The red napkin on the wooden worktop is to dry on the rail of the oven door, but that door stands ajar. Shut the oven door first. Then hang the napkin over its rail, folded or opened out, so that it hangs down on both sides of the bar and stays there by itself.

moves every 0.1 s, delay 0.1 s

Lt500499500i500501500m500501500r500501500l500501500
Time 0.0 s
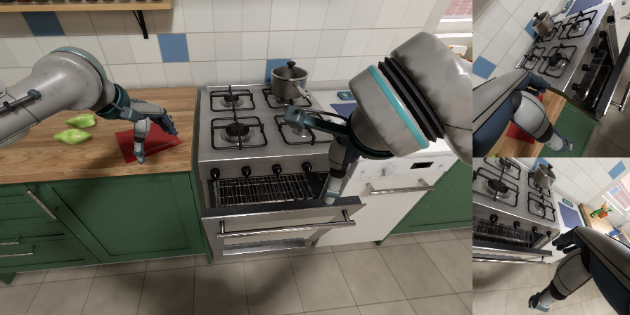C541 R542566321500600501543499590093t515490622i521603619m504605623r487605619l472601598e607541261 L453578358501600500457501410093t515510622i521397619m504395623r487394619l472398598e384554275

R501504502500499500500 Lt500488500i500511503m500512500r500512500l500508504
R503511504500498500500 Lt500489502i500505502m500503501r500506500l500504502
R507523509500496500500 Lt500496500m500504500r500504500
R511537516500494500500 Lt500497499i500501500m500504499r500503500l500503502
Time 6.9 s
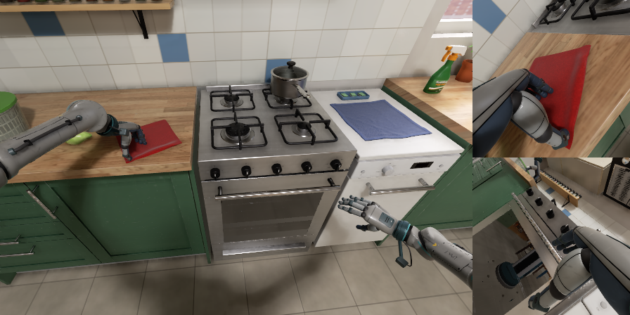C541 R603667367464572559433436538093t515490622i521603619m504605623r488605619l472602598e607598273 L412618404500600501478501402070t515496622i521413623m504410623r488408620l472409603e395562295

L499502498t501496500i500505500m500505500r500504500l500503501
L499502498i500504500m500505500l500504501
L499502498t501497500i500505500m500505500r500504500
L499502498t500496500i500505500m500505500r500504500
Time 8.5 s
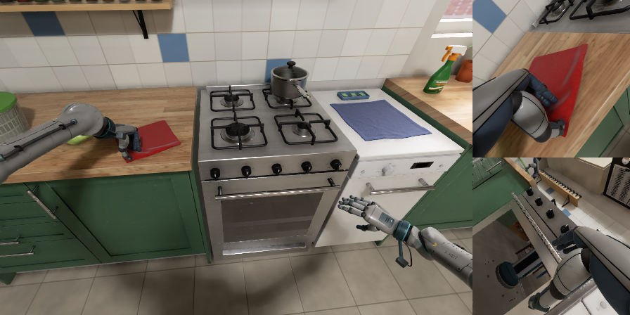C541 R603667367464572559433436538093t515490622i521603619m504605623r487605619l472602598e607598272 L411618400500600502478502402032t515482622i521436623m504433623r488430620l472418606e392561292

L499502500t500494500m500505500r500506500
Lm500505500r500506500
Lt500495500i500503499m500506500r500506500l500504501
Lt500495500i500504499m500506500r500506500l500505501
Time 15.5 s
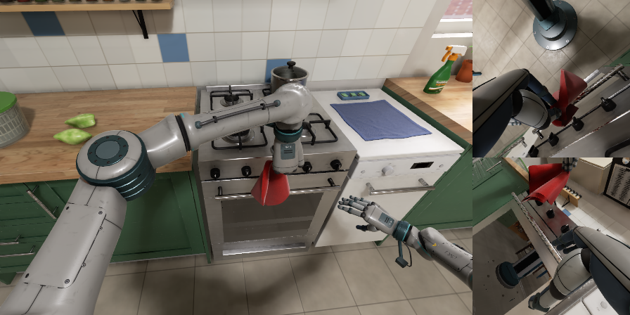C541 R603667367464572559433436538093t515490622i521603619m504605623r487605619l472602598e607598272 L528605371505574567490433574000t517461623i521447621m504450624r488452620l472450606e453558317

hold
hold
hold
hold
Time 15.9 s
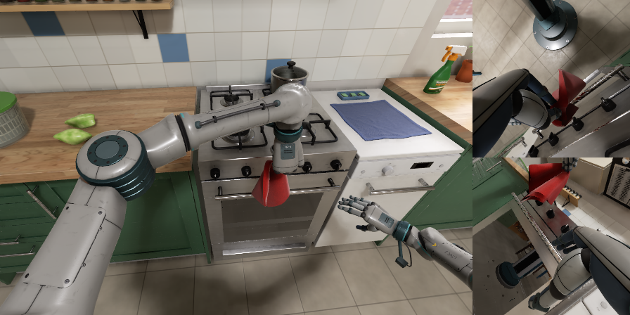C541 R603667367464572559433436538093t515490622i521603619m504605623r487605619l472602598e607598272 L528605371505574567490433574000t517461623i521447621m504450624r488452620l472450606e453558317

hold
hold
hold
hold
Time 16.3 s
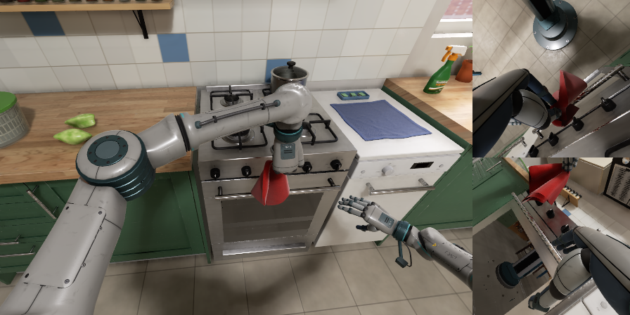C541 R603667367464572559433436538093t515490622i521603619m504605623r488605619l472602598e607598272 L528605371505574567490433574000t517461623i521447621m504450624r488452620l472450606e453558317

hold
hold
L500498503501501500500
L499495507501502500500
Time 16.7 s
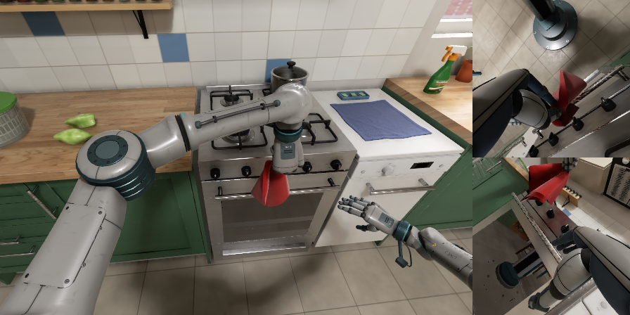C541 R603667367464572559433436538093t515490622i521603619m504605623r488605619l472602598e607598272 L528605371505574567490433574000t517461623i521447621m504450624r488452620l472450606e453558317

L498490512500504500500
L497486518500506499500
L496488523500507499500
L496492525500506500500
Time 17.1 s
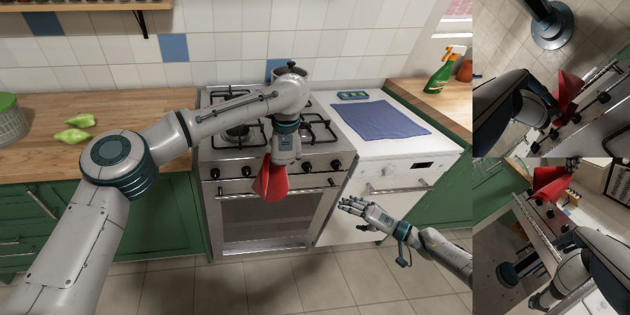C541 R603667367464572559433436538093t515490622i521603619m504605623r488605619l472602598e607598272 L528600376510573567493433574000t517461623i521447621m504450624r488452620l472450606e455557317

L497496525500506499500
L497500525500506499500
L496503523501505500500
L497505520501504500500
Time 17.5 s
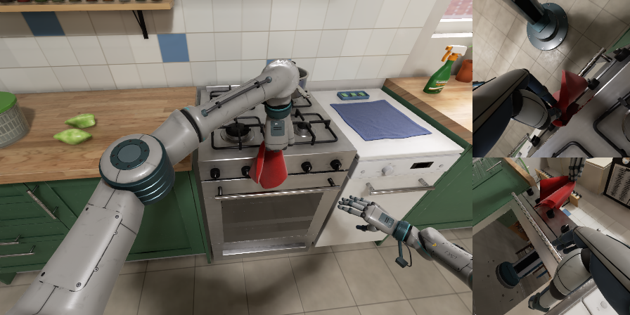C541 R603667367464572559433436538093t515490622i521603619m504605623r488605619l472602598e607598272 L527599387517574565500434575000t517461623i521447621m504450624r488452620l472450606e462559316

L498509513500503500500
L499512507
L500510504
L500507502501500500500
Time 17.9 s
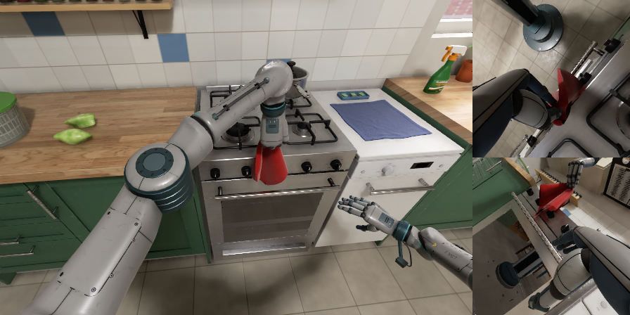C541 R603667367464572559433436538093t515490622i521603619m504605623r488605619l472602598e607598272 L526602393520574565503434575000t517461623i521447621m504450624r488452620l472450606e469563315

hold
hold
hold
hold
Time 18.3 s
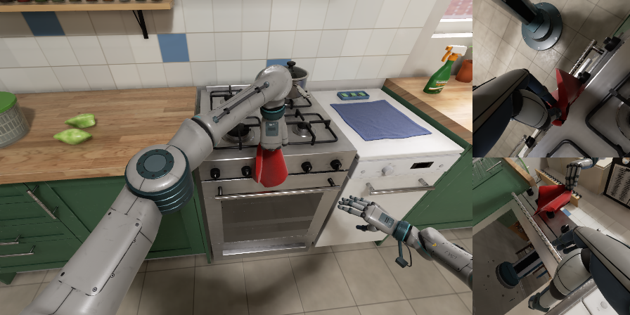C541 R603667367464572559433436538093t515490622i521603619m504605623r487605619l472602598e607598272 L526604394520573565503433574000t517461623i521447621m504450624r488452620l472450606e469563315

hold
hold
hold
hold
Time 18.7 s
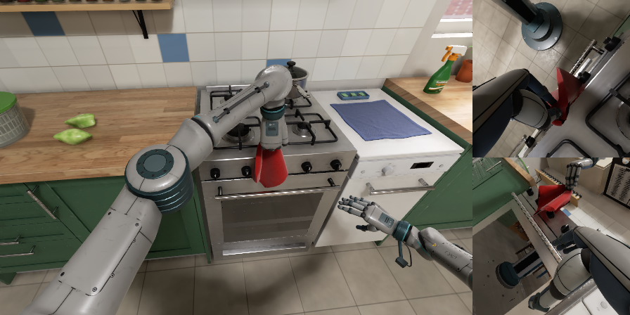C541 R603667367464572559433436538093t515490622i521603619m504605623r488605619l472602598e607598272 L526604394520573565503433574000t517461623i521447621m504450624r488452620l472450606e469563315

hold
hold
hold
hold
L500504500
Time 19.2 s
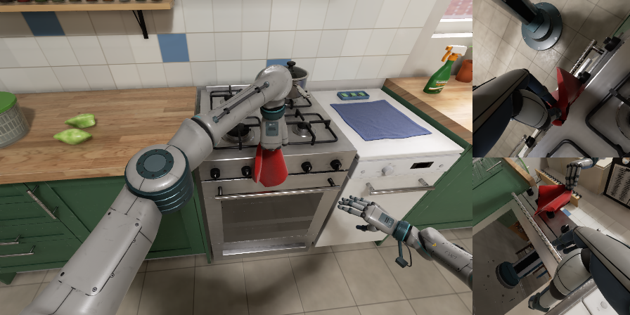C541 R603667367464572559433436538093t515490622i521603619m504605623r488605619l472602598e607598272 L526604394520573565503433574000t517461623i521447621m504450624r488452620l472450606e469563315

L499508500
L499513500
L499518500e493511504
L499522500
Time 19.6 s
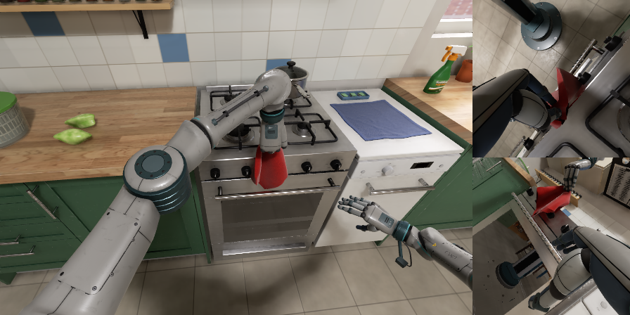C541 R603667367464572559433436538093t515490622i521603619m504605623r488605619l472602598e607598272 L525607394520573565503433574000t517461623i521447621m504450624r488452620l472450606e467564316

L499523499
L499524497
L500523496
L501523494
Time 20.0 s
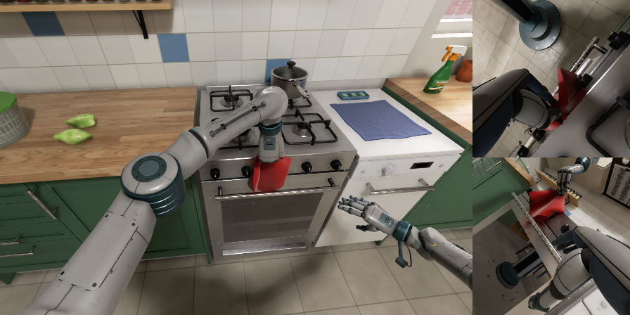C541 R603667367464572559433436538093t515490622i521603619m504605623r488605619l472602598e607598272 L525617393520573565503433574000t517461623i521447621m504450624r488452620l472450606e464569318

L502521493
L502521491500499500500
L502521489500497500500
L503519489
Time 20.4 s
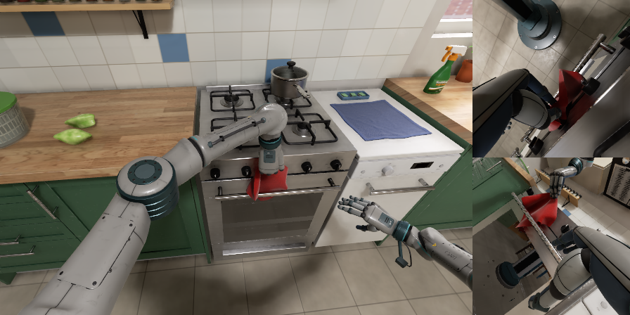C541 R603667367464572559433436538093t515490622i521603619m504605623r487605619l472602598e607598272 L526627390519573566502433574000t517461623i521447621m504450624r488452620l472450606e460573319

L503517490499498500500
L503512492499498500500e496508500
L502507495500499500500e497506500
hold
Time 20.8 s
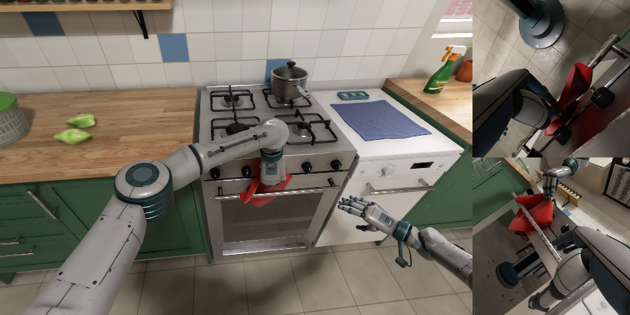C541 R603667367464572559433436538093t515490622i521603619m504605623r488605619l472602598e607598272 L527635386517573566500433574000t517461623i521447621m504450624r488452620l472450606e458576319

hold
hold
L500500500
hold
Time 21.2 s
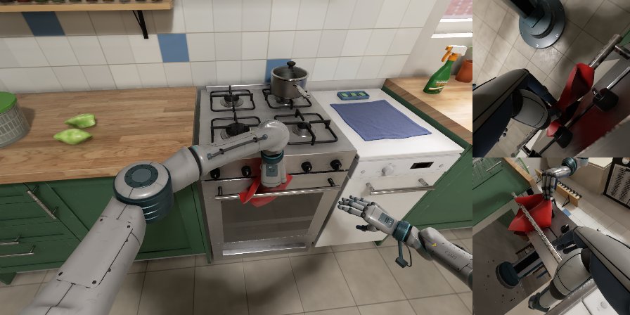C541 R603667367464572559433436538093t515490622i521603619m504605623r488605619l472602598e607598272 L527635386517573566499433574000t517461623i521447621m504450624r488452620l472450606e458576319

hold
hold
hold
hold
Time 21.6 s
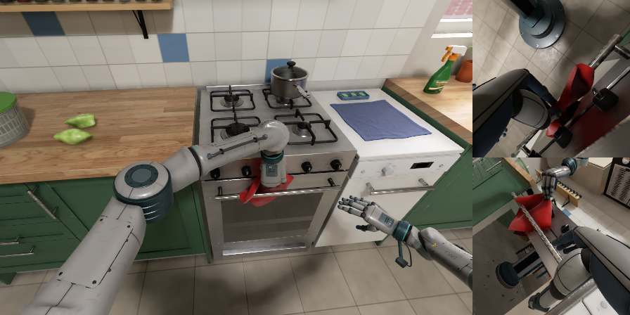C541 R603667367464572559433436538093t515490622i521603619m504605623r487605619l472602598e607598272 L527635385517573566500433574000t517461623i521447621m504450624r488452620l472450606e458576319

hold
hold
L500502498500499500500
L501505496
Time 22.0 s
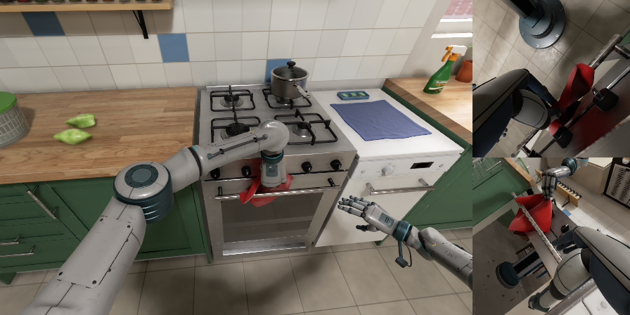C541 R603667367464572559433436538093t515490622i521603619m504605623r488605619l472602598e607598272 L527635385517573566499433574000t517461623i521447621m504450624r488452620l472450606e458576319

L502510494500499500500
L504515491500498500500
L504517490500497500500
L504518488500497500500
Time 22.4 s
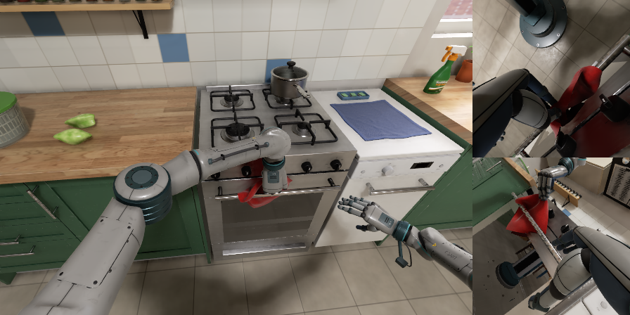C541 R603667367464572559433436538093t515490622i521603619m504605623r488605619l472602598e607598272 L528640382515573567497433574000t517461623i521447621m504450624r488452620l472450606e457577319

L504518488500497500500
L505518489500497500500
L506518489500496499500
L506519489500496499500e500510499
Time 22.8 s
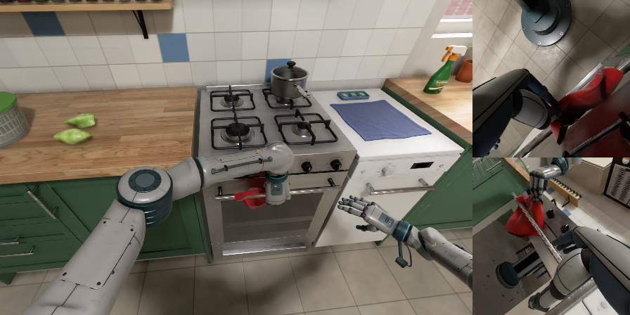C541 R603667367464572559433436538093t515490622i521603619m504605623r487605619l472602598e607598272 L530648377512573567494433574000t517461623i521447621m504450624r488452620l472450606e457579319

L505519489500497500500
L504518490
L503518492
L503518493500499500500
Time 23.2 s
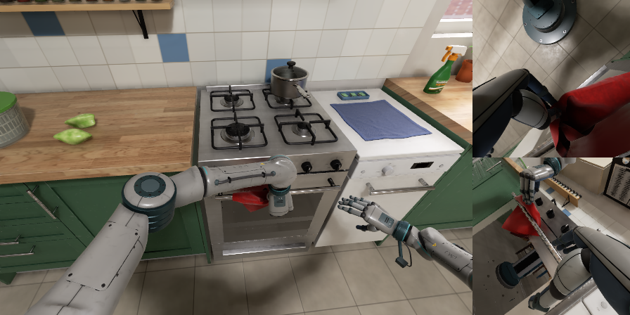C541 R603667367464572559433436538093t515490622i521603619m504605623r488605619l472602598e607598272 L532657373509573568490433574000t517461623i521447621m504451624r488452620l472450606e458583319

L502518496
L501518498
L500517500
L500517502
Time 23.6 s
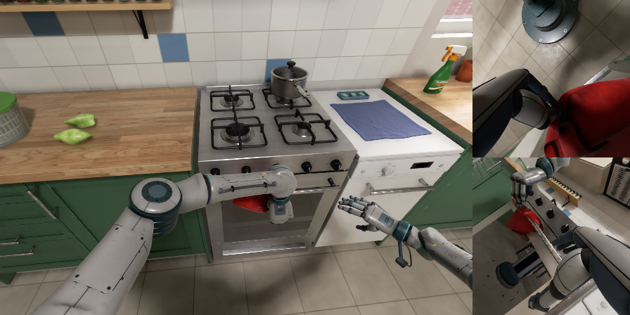C541 R603667367464572559433436538093t515490622i521603619m504605623r488605619l472602598e607598272 L533665371508573568490433573000t517461623i521447621m504451624r488452620l472450606e460586318

L500516504
L499515505e505513497
L499513506
L499511505
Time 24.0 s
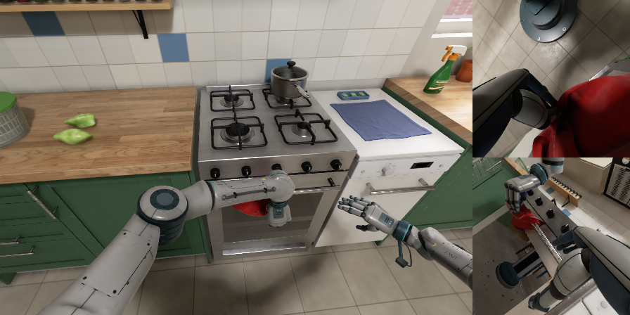C541 R603667367464572559433436538093t515490622i521603619m504605623r488605619l472602598e607598272 L532671373508573568490433574000t517461623i521447621m504451624r488452620l472450606e462591317

L499508504
L500504503
hold
hold
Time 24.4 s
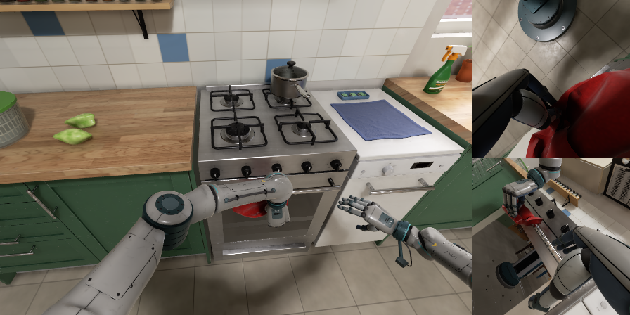C541 R603667367464572559433436538093t515490622i521603619m504605623r488605619l472602598e607598272 L532674375508573568490433573000t517461623i521447621m504451624r488452620l472450606e464593316

L500501500
hold
L500500500
hold
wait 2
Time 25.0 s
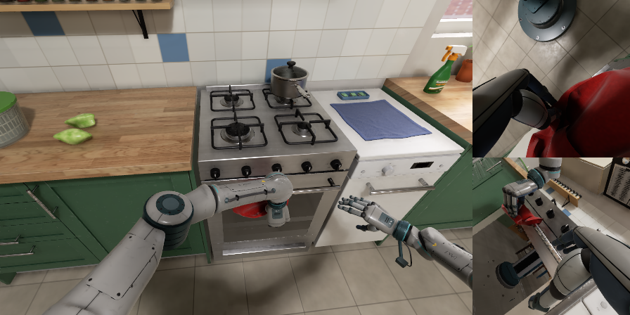C541 R603667367464572559433436538093t515490622i521603619m504605623r488605619l472602598e607598272 L532674375508573568490433573000t517461623i521447621m504451624r488452620l472450606e464593316

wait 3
L500497500
L500492499
L500485498
L500479499
L499475500
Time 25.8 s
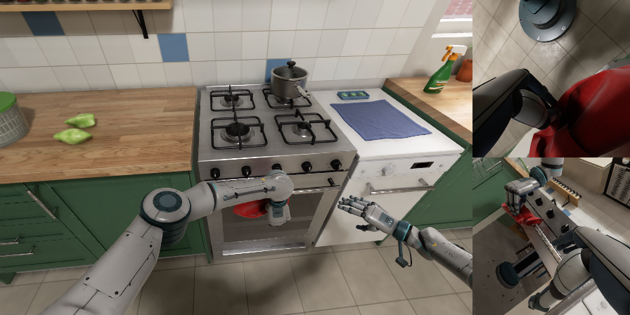C541 R603667367464572559433436538093t515490622i521603619m504605623r488605619l472602598e607598272 L532671375508573568490433573000t517461623i521447621m504451624r488452620l472450606e463591317

L500473501e493488503
L500473504
L499473506
L499474506
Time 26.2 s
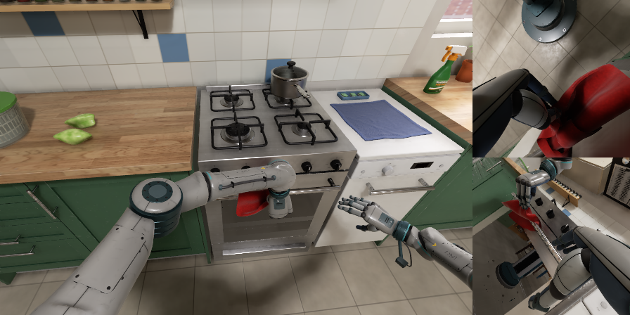C541 R603667367464572559433436538093t515490622i521603619m504605623r487605619l472602598e607598272 L532659375508573568490433573000t517461623i521447621m504451624r488452620l472450606e460585318

L499475507
L498475509
L498477511
L497477512e503495500
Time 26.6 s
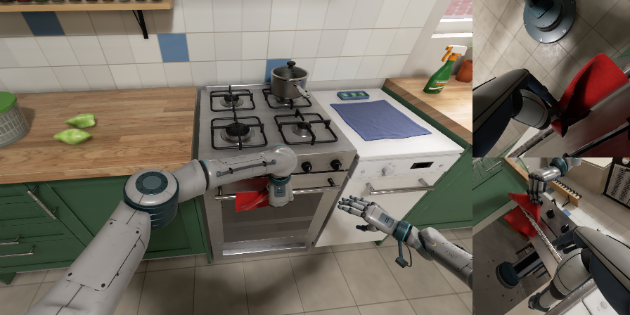C541 R603667367464572559433436538093t515490622i521603619m504605623r488605619l472602598e607598272 L532648378509573568490433573000t517461623i521447621m504450624r488452620l472450606e460580319

L497478512
L497479512
L498479511
L498482510
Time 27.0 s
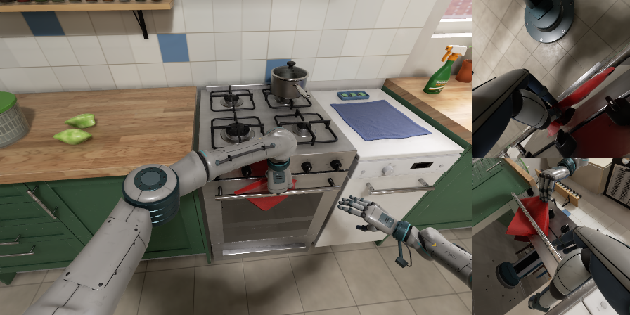C541 R603667367464572559433436538093t515490622i521603619m504605623r488605619l472602598e607598272 L530638384509573568490433574000t517461623i521447621m504450624r488452620l472450606e461577318

L497484509
L498489506
L499494503
hold
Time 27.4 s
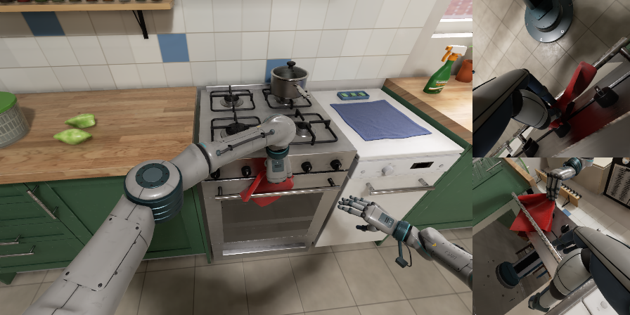C541 R603667367464572559433436538093t515490622i521603619m504605623r487605619l472602598e607598272 L529631387509573568490433574000t517461623i521447621m504450624r488452620l472450606e463574318

L500499501
hold
hold
hold
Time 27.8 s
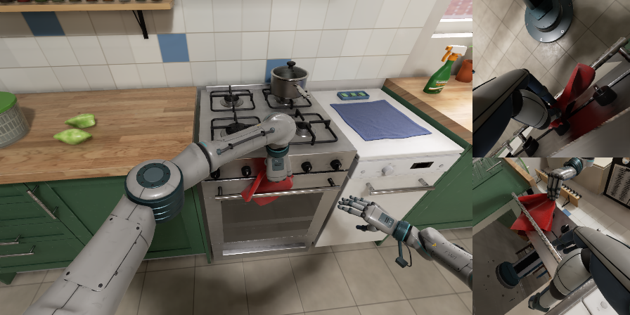C541 R603667367464572559433436538093t515490622i521603619m504605623r488605619l472602598e607598272 L529631388509573568490433573000t517461623i521447621m504450624r488452620l472450606e464574318

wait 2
L501503499
L501507497501500500500
L503513494503500500500
L503518492505500501500
L505520490506500501500e492507502
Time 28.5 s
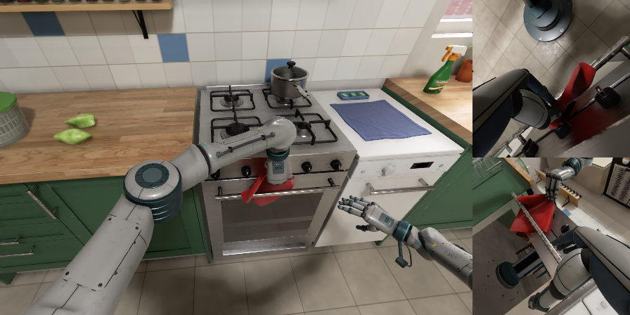C541 R603667367464572559433436538093t515490622i521603619m504605623r488605619l472602598e607598272 L530634387508571569490431572000t517461623i521447621m504450624r488452620l472450606e462574318

L505521489508500501500
L506521489509501501500
L506521488509501501500
L506520488509500501500
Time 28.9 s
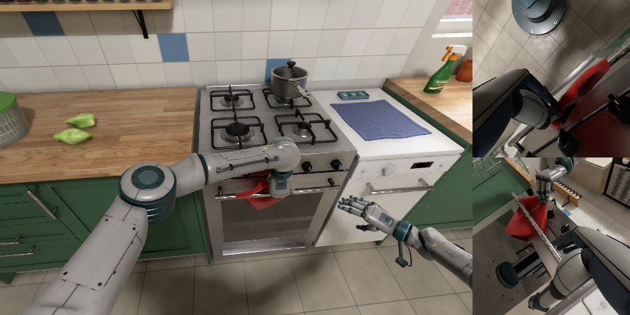C541 R603667367464572559433436538093t515490622i521603619m504605623r488605619l472602598e607598272 L532643382507563577491423564000t517461623i521447621m504450624r488452620l472450606e459576319

L507519489509499501500
L507518490509499502500
L506517491508500502500e508507499
L504512493506500501500
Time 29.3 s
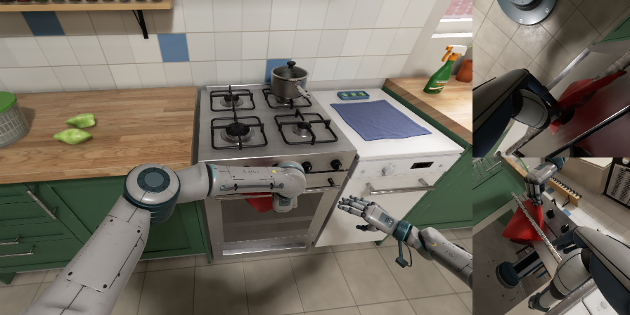C541 R603667367464572559433436538093t515490622i521603619m504605623r488605619l472602598e607598272 L535651378505552585493415552000t517461623i521447621m504451624r488452620l472450606e461577319

L502507496504500501500
L501503499
hold
hold
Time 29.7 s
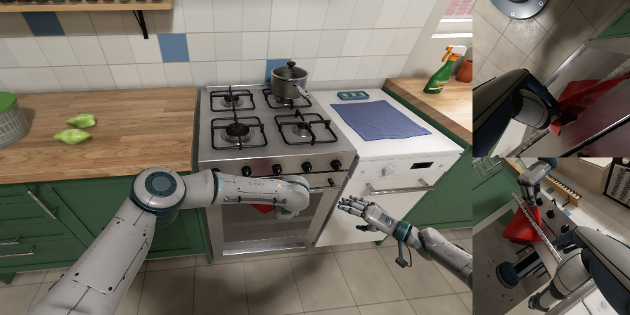C541 R603667367464572559433436538093t515490622i521603619m504605623r488605619l472602598e607598272 L536655376504546589494412546000t517461623i521447621m504451624r488452620l472450606e462579318

hold
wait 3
L500502499501500500500
L500505498503499500500
L501509496505499501500
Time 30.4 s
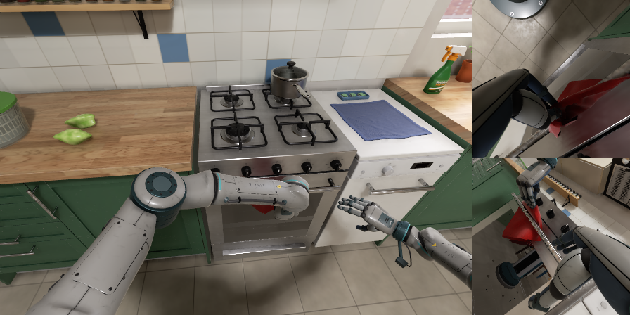C541 R603667367464572559433436538093t515490622i521603619m504605623r488605619l472602598e607598272 L536655376504545589494411546000t517461623i521447621m504451624r488452620l472450606e462579318

L502513495507500501500
L501515495508500501500
L501515496508499501500
L501515498508499502500
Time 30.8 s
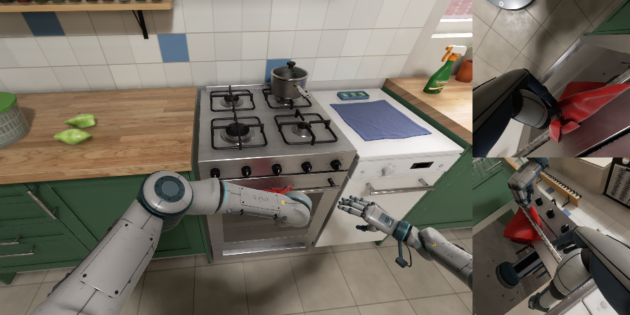C541 R603667367464572559433436538093t515490622i521603619m504605623r488605619l472602598e607598272 L536661374503536593495407536000t517461623i521447621m504451624r488452620l472450606e465581318

L501515499508500502500e509513497
L500515500507500501500
L500514501506500500500
L500512502506500500500
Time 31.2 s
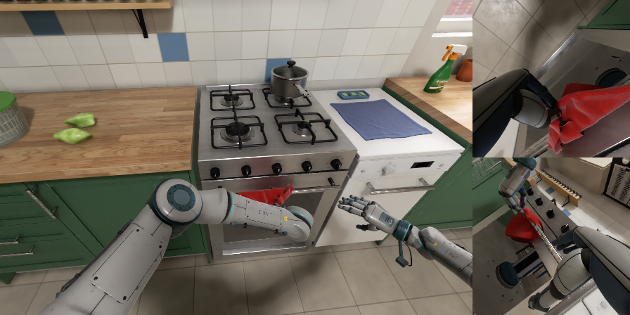C541 R603667367464572559433436538093t515490622i521603619m504605623r488605619l472602598e607598272 L536666374501525597497403525000t517461623i521447621m504451624r488452620l472450606e469584316

L499510502505500501500
L500507501
L500505501501500500500
L500502501501500500500
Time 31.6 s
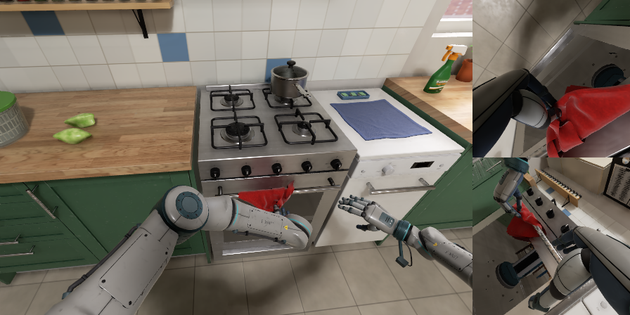C541 R603667367464572559433436538093t515490622i521603619m504605623r488605619l472602598e607598272 L536670375501520598497402520000t517461623i521447621m504451624r488452620l472450606e471588315

hold
hold
hold
hold
